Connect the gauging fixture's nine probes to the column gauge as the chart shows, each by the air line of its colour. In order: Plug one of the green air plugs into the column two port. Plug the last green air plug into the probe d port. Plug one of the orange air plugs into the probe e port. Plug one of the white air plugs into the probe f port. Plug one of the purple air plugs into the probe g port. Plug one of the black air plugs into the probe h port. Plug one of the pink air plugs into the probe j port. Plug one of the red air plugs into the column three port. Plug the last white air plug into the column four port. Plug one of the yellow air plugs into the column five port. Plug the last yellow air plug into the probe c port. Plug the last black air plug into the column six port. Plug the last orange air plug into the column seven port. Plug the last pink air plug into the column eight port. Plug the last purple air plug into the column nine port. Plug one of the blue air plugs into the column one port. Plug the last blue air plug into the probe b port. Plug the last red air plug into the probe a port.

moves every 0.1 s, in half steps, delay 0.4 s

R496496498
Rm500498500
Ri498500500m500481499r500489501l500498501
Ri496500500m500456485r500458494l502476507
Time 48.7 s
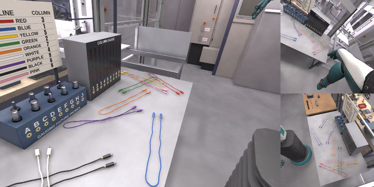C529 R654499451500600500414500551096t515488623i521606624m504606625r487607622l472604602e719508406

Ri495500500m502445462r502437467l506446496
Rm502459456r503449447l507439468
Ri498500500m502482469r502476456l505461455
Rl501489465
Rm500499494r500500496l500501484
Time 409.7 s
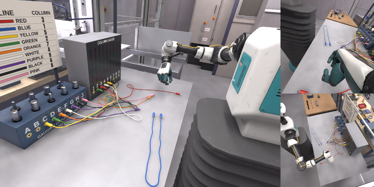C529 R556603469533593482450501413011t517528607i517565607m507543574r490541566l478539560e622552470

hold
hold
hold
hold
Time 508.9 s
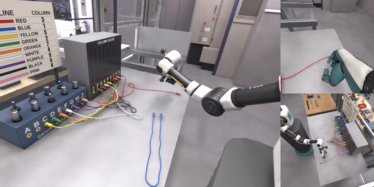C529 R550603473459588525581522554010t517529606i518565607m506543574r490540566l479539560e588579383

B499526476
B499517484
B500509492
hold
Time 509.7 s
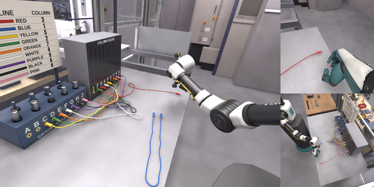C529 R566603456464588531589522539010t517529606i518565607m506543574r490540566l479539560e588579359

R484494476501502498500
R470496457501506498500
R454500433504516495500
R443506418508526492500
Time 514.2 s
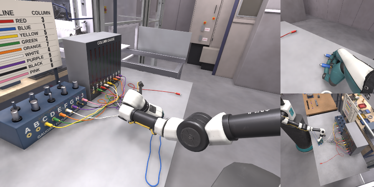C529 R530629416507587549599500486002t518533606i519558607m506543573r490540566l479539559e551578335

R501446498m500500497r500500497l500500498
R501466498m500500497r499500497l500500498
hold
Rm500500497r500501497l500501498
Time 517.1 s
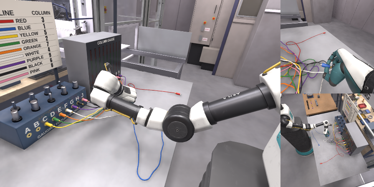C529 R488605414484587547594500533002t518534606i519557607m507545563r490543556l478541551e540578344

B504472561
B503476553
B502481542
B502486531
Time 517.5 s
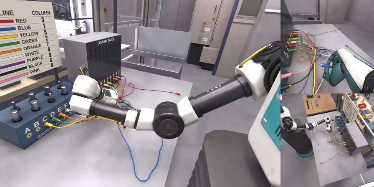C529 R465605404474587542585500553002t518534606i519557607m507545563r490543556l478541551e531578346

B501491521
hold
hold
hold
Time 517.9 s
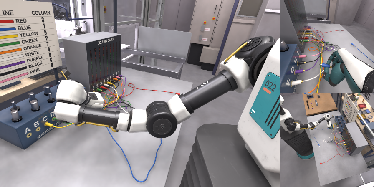C529 R451605394468587538576500565002t518534606i519557607m507545563r490543556l478541551e525578347

hold
hold
hold
hold
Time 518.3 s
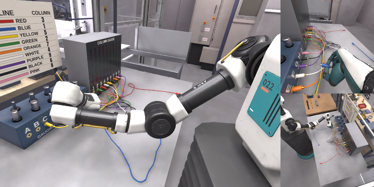C529 R449604391467587537574500567002t518534606i519557607m507545563r490543556l478541551e523578346

hold
hold
R507492520
R511490548503496499500
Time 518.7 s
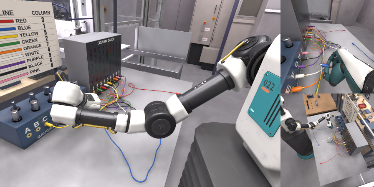C529 R449605392467587537575500567002t518534606i519557607m507545563r490543556l478541551e523578347

R517498579507486494500
R521510595511478489500
R524520605513474488500
R522522604515474491500i501495498
R521524606514474493500i501496498
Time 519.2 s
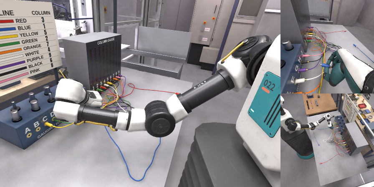C529 R450604398467587537573499568002t518534606i519557607m507545563r490543556l478541551e524579349

R518524603514474493500t500506497i501495498
R516526604516474493500t500505498i501496498l500501500
R510530601516476493500t501506497i501494497
R500528584510484496500t501507496
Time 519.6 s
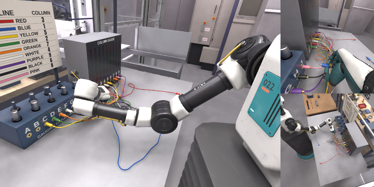C529 R454608419467586539560488579002t518534606i519557607m507545563r490543556l478541551e530586361

R489522563t501508496i501492496
R486514533t501509495i502491495
R489504515t501510495i502490495
R495500502t501509495i502492495
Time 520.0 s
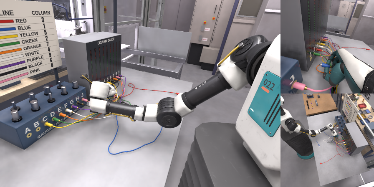C529 R456614439464584541545477586002t518534606i519557607m507545563r490543556l478542551e538590373

Rt500506497i500495497m500501500
Rt500504498i500496498
hold
hold
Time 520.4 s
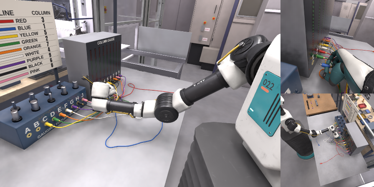C529 R454618446464584541544476587001t518534606i519557607m507545563r490543556l478542551e536587378

R486498503
R475498509
R473496508
R485496505
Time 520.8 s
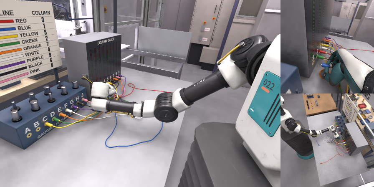C529 R454618446464584541544476587002t518534606i519557607m507545563r490543556l478542551e536587378

R491496501
R493494501
R494494500
R496494500
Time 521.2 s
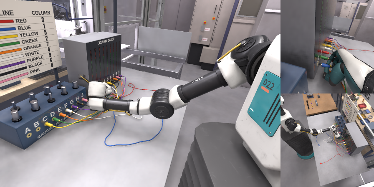C529 R449618448464584541544476587002t518534606i519557607m507545563r490543556l478542551e531583378

R496494498
R496494498t501506497i501494497
R497494497t501507497i501493497
Rt501508496i501492496
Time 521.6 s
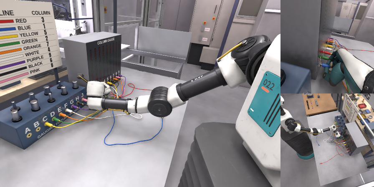C529 R448618449464584541544476587002t518534606i519557607m507545563r490543556l478542551e529580378

Rt502509495i502491495
Rt502510495i502490495
Rt502511495i502490494
Rt502516492i503485491
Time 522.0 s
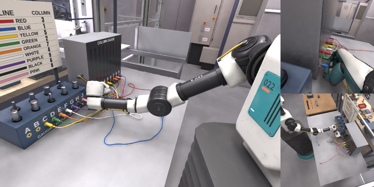C529 R447618448464584541544476587002t517534606i519557607m507545563r490543556l478542551e528580378

R496494498t503517490i504484489
R492494499t503518490i504483489
R489494500i504482489
R485494500
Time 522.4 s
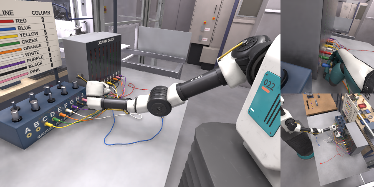C529 R447618448464584541544476587001t517535606i519557607m507545563r490543556l478542551e528580378

R482492501t503518490
R480490501
hold
R493492497
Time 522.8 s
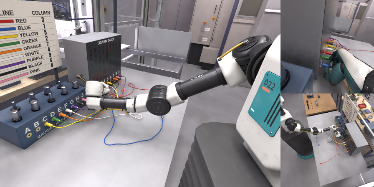C529 R446618449465584541544476586001t517535606i518557607m507545563r490543556l478542551e527578377

R501496498
R505496498
R505496498
hold
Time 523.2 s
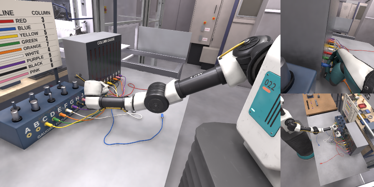C529 R445617449465584541544476586000t516536606i518557608m507545563r490543556l478542551e525576377

hold
R501496498t503513493i503485491
Rt501505498i501495498
R501492498t500499500i500501500
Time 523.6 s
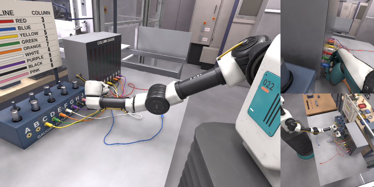C529 R445618449464584541544476587001t516536606i518557608m507545563r490543556l478542551e526577378

R502490496t499497500i499503500
R504486495t500495500i499505500
R508478492t501492501i499507499m500499505r500498504l501498503
R515456489498508504500t501496500m500498507r500499503l500499503
R518436488496516505500t501499500i500503500m500498507r500498507l500499504
R517432490495516507500m500500506r500499504l500499502
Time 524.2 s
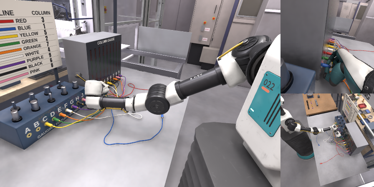C529 R445617449464584541544476587003t516534606i518559608m507545563r490543556l478542551e526577378

R512442492496514505500i500499500m500500505r500500504l501498504
R508466497r500500502
Rr500500502l501499503
Rr500500502
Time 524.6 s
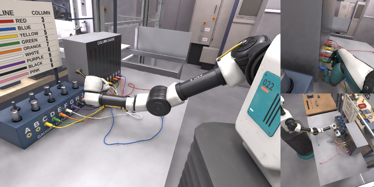C529 R447610448464584542549478585011t517528606i517566608m507543569r490542560l478541554e527579377

Rr500500502l500500502
R503494497r500499501
Rr500499501
hold
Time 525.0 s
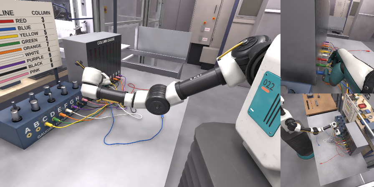C529 R449603447465584542554481582010t517529606i517565608m507543574r490541564l479539558e527578378

B500502498
B498510490
B497520479
B496531468
B495541459
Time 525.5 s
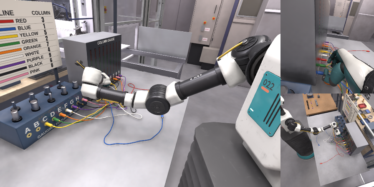C529 R449603447465584542554481582010t517529606i517565608m507543574r490540566l478539560e527578378

B494549450
B494555444
B493560439
B493561437
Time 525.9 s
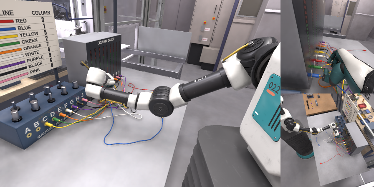C529 R457603447468584544558481579010t517529606i517565608m507543574r490540566l478539560e531578373

B493562436
B494561437
B494558441
B494551447
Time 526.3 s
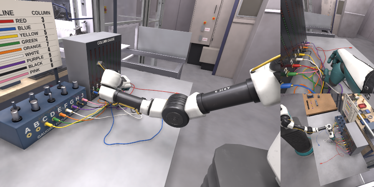C529 R482603443475584549570481568010t517529606i517565608m507543574r490540566l478539560e543578359

B494545454
B496535463
B497526473
B498515484
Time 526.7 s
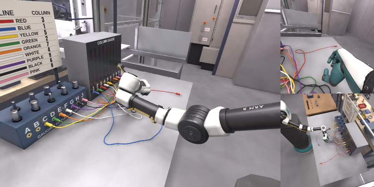C529 R509602434484584553582481554010t517529606i517565608m507543574r490540566l478539560e554578341

hold
hold
hold
hold
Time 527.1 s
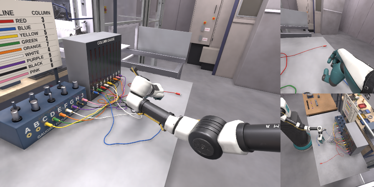C529 R525602427491583554587481545010t517529606i517565608m507543574r490540566l478539560e559578329

hold
hold
hold
hold
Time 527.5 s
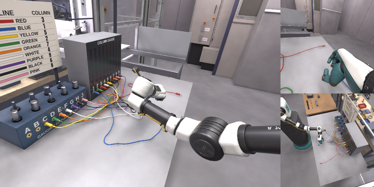C529 R527603427491584554588481544010t517529606i517565608m507543574r490540566l478539560e559578328

hold
hold
hold
R508498482499504502500
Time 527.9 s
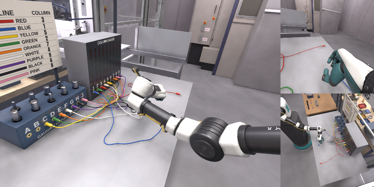C529 R526603426491584554588481544010t517529606i517565608m507543574r490540566l478539560e559578327

R514500467498512504500
R517506457496522505500
R519510460494532508500
R519514458495538511500
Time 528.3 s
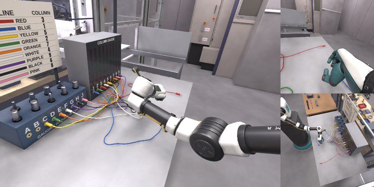C529 R526603426491584554588481544010t517529606i517565608m507543574r490540566l478539560e559578328

R521516455495538511500
R520518452495538511500
R522520453495538511500
R520520456497538512500
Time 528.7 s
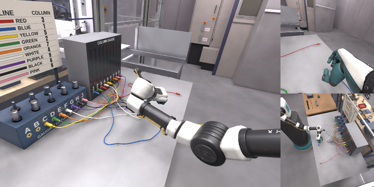C529 R529605420495585553593485532010t517529606i517565608m507543574r490540566l478539560e559580325

R520522461498536510500
R520528467499530508500
R519532475498520506500
R512528486
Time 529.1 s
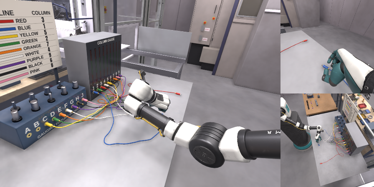C529 R533609411502586551600494507010t517529606i517565608m507543574r490540566l478539560e558580324

R506516496
hold
hold
R501496498
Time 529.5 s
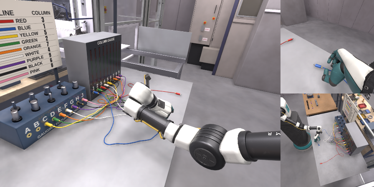C529 R537615405507587550599499487010t517529606i517565608m507543574r490540566l478539560e559581323

hold
hold
R509512521502496501500
R514530545502494501500
R518540551500494500500
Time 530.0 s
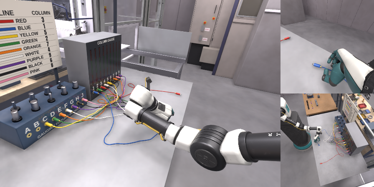C529 R538618405507587549599500486010t517529606i517565608m507543574r490540566l478539560e559582323

R514538540500494500500
R508532523
R504524510
R500514500
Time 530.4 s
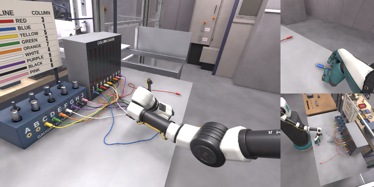C529 R540622411506587550599500488010t517529606i517565608m507543574r490540566l478539560e559580325

R502508496
R502504496
R502504496
hold
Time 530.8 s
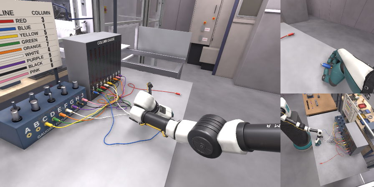C529 R541628415505587550600500491010t517529606i517565608m507543574r490540566l478539560e557576328

Ri500501501m499500501
hold
Rt500504501i501496501
R502502496
